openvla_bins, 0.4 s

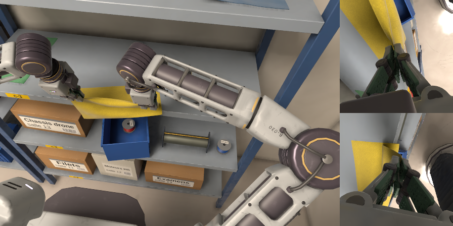R -67 -29 745, 3 35 94, -13 93 -35, 3. L -309 -56 760, 3 34 94, -14 93 -34, 3. Camera 1032, 3 -62 -78

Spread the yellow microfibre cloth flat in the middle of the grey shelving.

100 131 67 116 127 129 11 100 131 68 117 126 129 11
